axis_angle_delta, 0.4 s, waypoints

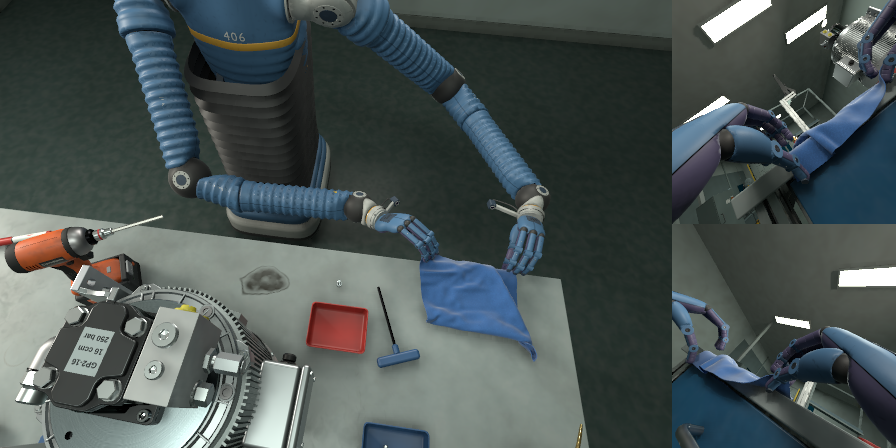R 573 574 13, 59 76 -27, 17 21 96, 9, tips 15 30 144, 23 56 142, 6 51 142, -10 53 137. L 576 776 -3, 87 -28 -40, -38 12 -92, 49, tips 15 -9 144, 23 -74 142, 6 -72 142, -11 -75 137. Camera 955 380 837, -46 -5 -88, -13 99 1

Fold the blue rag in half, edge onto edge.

right position: 0.0 -0.1 -0.3; rotation: -0.36 0.86 0.36 0.4; gripper: 0.0; thumb: 0.0 0.9 -0.2; index: 0.0 -0.8 0.0; middle: 0.0 -0.8 0.0; ring: 0.0 -0.8 0.0
left position: -0.2 0.1 1.8; rotation: -0.53 -0.65 -0.55 0.1; gripper: 4.9; thumb: 0.0 0.0 0.0; index: 0.0 0.0 0.0; middle: 0.0 -0.2 0.0
